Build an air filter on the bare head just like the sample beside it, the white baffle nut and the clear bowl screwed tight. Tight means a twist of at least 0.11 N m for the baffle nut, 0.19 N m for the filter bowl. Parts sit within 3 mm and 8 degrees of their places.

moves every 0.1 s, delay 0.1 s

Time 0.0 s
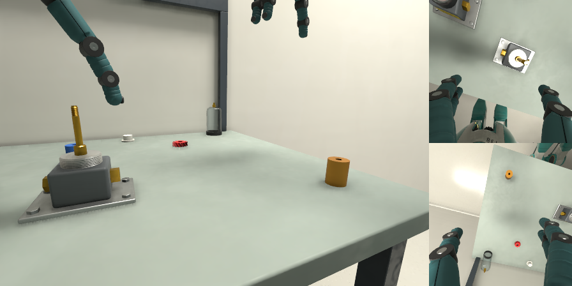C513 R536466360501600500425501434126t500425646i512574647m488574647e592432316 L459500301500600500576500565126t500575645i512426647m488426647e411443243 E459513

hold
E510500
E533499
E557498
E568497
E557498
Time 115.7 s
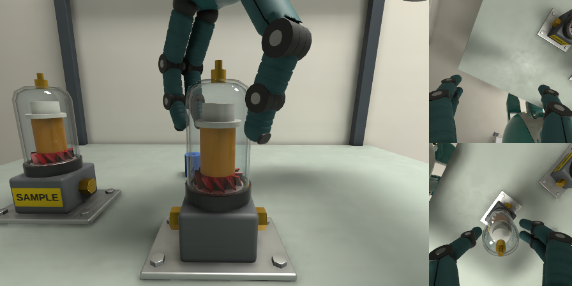C512 R504504294499600500436500577063t500459645i512540646m488540646e570458325 L425497265500600500592500540126t500575645i512426647m488426647e374444210 E476512

hold
Rt500504500i500496500m500496500
Rt500505500i500495500m500495500
Rt500505500m500495500
Rt500505500i500495500m500495500
Rt500505500i500495500m500495500
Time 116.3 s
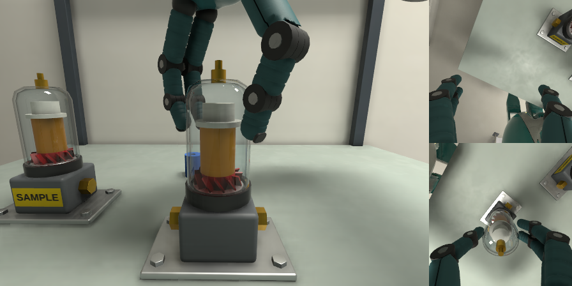C512 R504504294499600500435500576055t500464645i512536646m488536646e570458325 L425497265500600500592500540126t500575645i512426647m488426647e374444210 E476512

Rt500501500i500495500m500495500
Rt500499500i500495500m500495500
Rt500504500i500498500m500498500
Rt500515497i500492498m500492498
Rt500524493i500485496m500485496
Rt500525492i500482495m500483495
R500500500500502500500t500525492i500481495m500481495
R500499500500505500500
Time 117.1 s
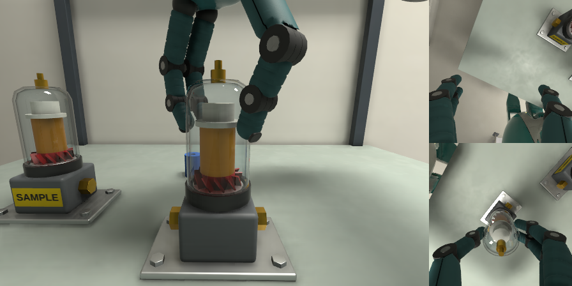C512 R504505294499600500435500576046t500468645i512531646m488531646e570458325 L425497265500600500592500540126t500575645i512426647m488426647e374444210 E476512

R500499500500512500500
R500500500500520500500
R500500501500534500500
R500500501500546500500e501489497
R500500501500552500500
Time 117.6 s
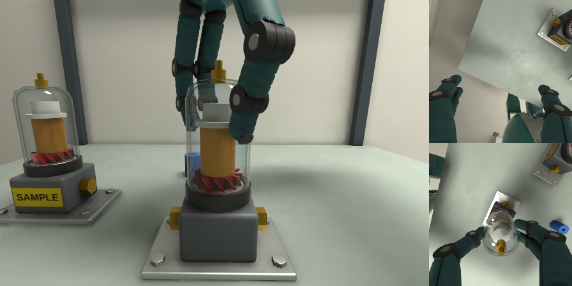C512 R504505294499600500462500593046t500468645i512531646m488530646e571457325 L425497265500600500592500540126t500575645i512426647m488426647e374444210 E476512

R500500501500554500500
R500500501499554500500
R501500501499554500500e503490497
R501500501500553500500
R501500501500553500500
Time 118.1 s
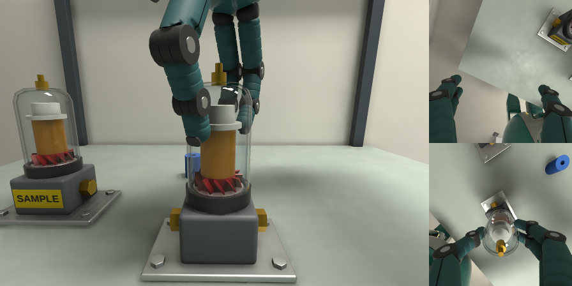C512 R504505294500600500556500583046t500468645i512531646m488530646e572452324 L425497265500600500592500540126t500575645i512426647m488426647e374444210 E476512

R501500501500553500500
R502500501499554500500e503491498
R502500501499554500500
R502500501500554500500
R502500500500553500500e504488496
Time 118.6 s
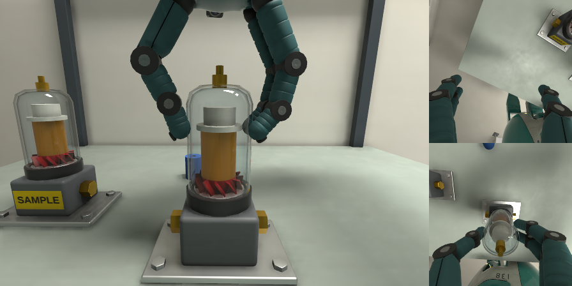C512 R504505294500600500600500509046t500467645i512531646m488530646e573448322 L425498265500600500592500540126t500575645i512426647m488426647e374444210 E476512

R502500500500553500500
R502500500500553500500
R502500500500552500500
R502500500500543500500
R502500500500531500500
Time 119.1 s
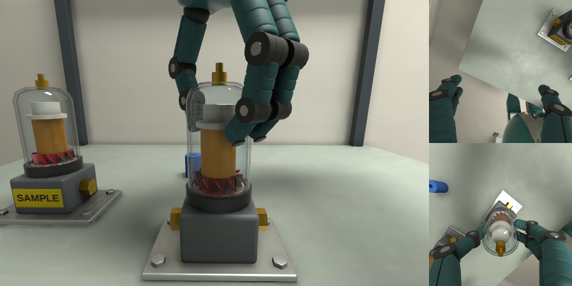C512 R504505294500600500563500423046t500468645i512531646m488530646e573443321 L425497265500600500592500540126t500575645i512426647m488426647e374444210 E476512

R502499500500517500500
hold
hold
R502500500500505500500
R502500500500511500500
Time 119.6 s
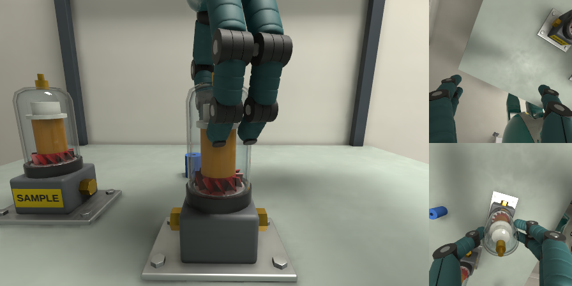C512 R504505294500600500529500404046t500468645i512531646m488530646e573442321 L425497265500600500592500540126t500575645i512426647m488426647e374444210 E476512

R502499500500514500500e501494497
R502499500500514500500
R502500500500514500500
R502499500500513500500
R502499500500513500500
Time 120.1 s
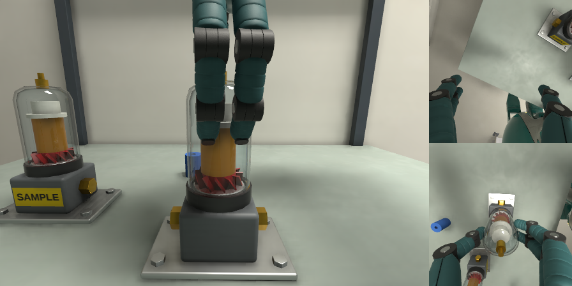C512 R504505294499600500508500400046t500468645i512531646m488530646e574440320 L425497265500600500592500540126t500575645i512426647m488426647e374444210 E476512

R502500500500514499500
R502499500500514499500
R502499500500514500500
R502499500501514500500
R502499500501514500500
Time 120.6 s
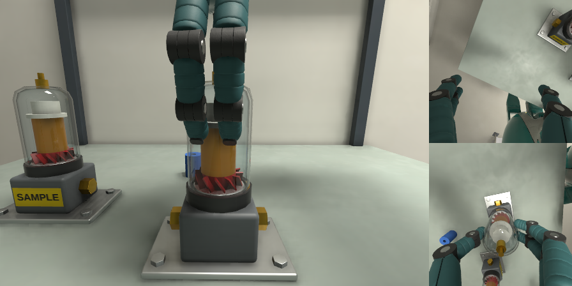C512 R504505294500600500480500402046t500468645i512531646m488530646e574440320 L425497265500600500592500540126t500575645i512426647m488426647e374444210 E476512

R502499500500511500500
R502499500500507500500
R501500500500500500500
hold
hold
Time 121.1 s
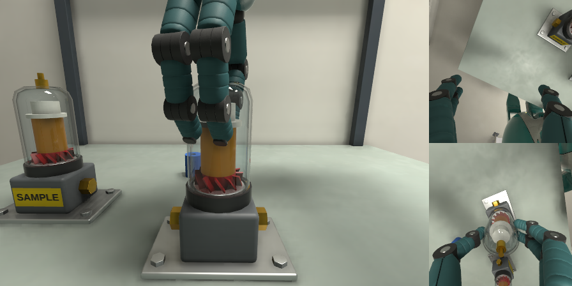C512 R504505294499600500467500406046t500468645i512531646m488530646e574439319 L425497265500600500592500540126t500575645i512426647m488426647e374444210 E476512

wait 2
Rt500524493i500482496m500483496
Rt500512498i500491499m500492499
R501499500t500499500i500500501m500500501
Rt500498500i500501500m500501500
Rt500497500i500502500m500502500
Rt500497499i500503499m500503499
Rt500492500i500509500m500509500
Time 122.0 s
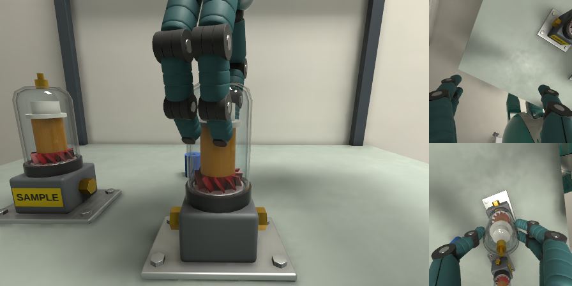C512 R504505294499600500467500406051t500465645i512533647m488533647e574439319 L425497265500600500592500540126t500575645i512426647m488426647e374444210 E476512

Rt500488500i500513500m500514499
Rm500511500
hold
hold
hold
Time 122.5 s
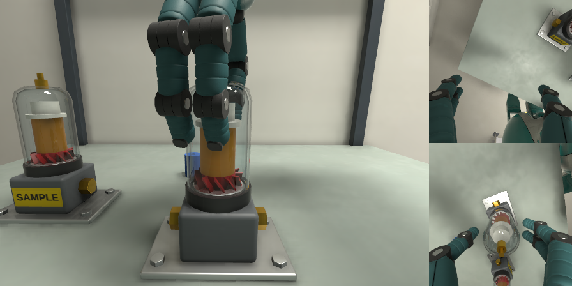C512 R504505294499600500467500405077t500453645i512546647m488546647e574439319 L425497265500600500592500540126t500575645i512426647m488426647e374444210 E476512

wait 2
R500498500
R500489500
R500477500
R501464500
R504454499
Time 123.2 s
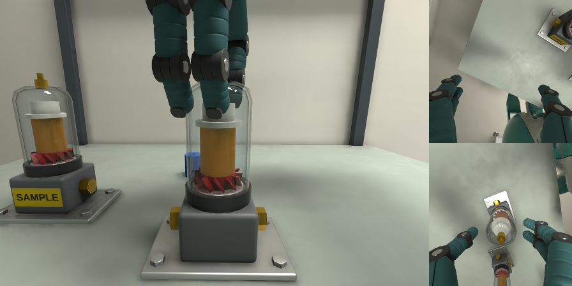C512 R504498294499600500467500405077t500453645i512547647m488547647e574437318 L425497265500600500592500540126t500575645i512426647m488426647e374444210 E476512

R517457498
R534470497
R540484497
R534493497
R521497498e522500489
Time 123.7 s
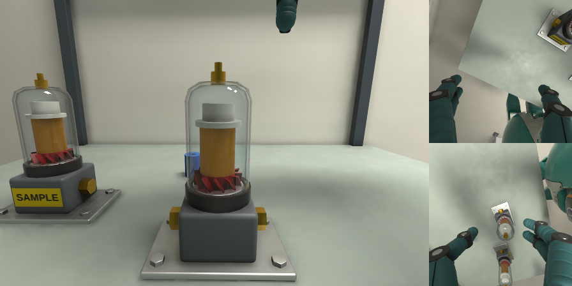C512 R518482292499600500467500405077t500453645i512547647m488547647e588432311 L425497265500600500592500540126t500575645i512426647m488426647e374444210 E476512

R508499499
hold
R500501500
hold
hold
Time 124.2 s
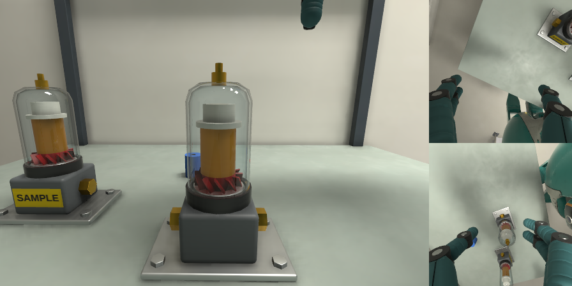C512 R521481292499600500468500405077t500453645i512547647m488547647e594433309 L425497265500600500592500540126t500575645i512426647m488426647e374444210 E476512

hold
hold
hold
hold
hold
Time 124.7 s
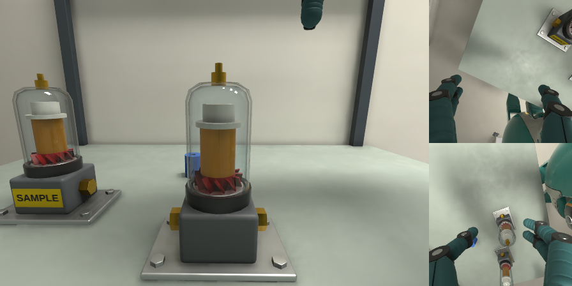C512 R521481292499600500467500405077t500453645i512547647m488547647e593433309 L425497265500600500592500540126t500575645i512426647m488426647e374444210 E476512

done
